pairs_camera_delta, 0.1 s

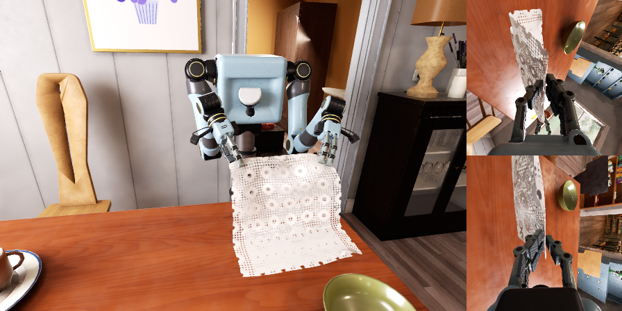R 21 30 731, 44 85 -28, 14 -37 -92, 3. L 289 25 780, -30 86 -40, 14 -38 -91, 5. Camera 527, 2 -92 -38

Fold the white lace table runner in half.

R: position x=+6 y=-33 z=-41 rotation rx=-0.2 ry=+0.7 rz=+2.2 grip=-1 | L: position x=+5 y=-33 z=-41 rotation rx=+0.1 ry=+0.0 rz=-0.2 grip=-1
